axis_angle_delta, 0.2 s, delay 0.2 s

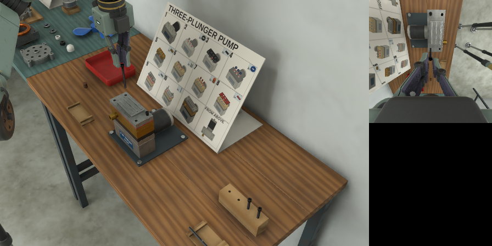R 580 -3 261, 0 -1 -100, -100 -7 0, 9. Base. Camera 246 -791 826, 41 60 -69, 82 -57 -1

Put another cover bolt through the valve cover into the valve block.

position: -0.1 0.3 -0.9; rotation: 0.90 0.41 0.12 0.2; gripper: 0.6
